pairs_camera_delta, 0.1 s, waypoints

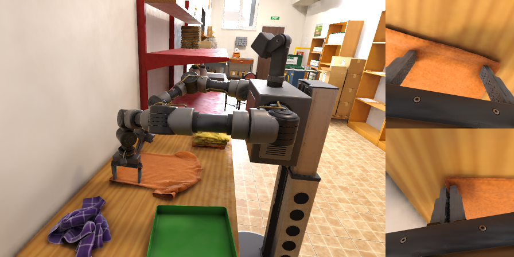R -310 122 1299, -40 90 18, 91 41 -1, 4. L -297 226 1042, -9 93 36, -99 -13 8, 104. Base. Camera 1414, 4 -93 -36

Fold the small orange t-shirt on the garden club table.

R: position x=+0 y=+0 z=+0 grip=+25 | L: position x=-2 y=-3 z=-1 rotation rx=+0.1 ry=-0.2 rz=+0.9 grip=-1 | base forward=+0 left=+0 turn_left=+0.0
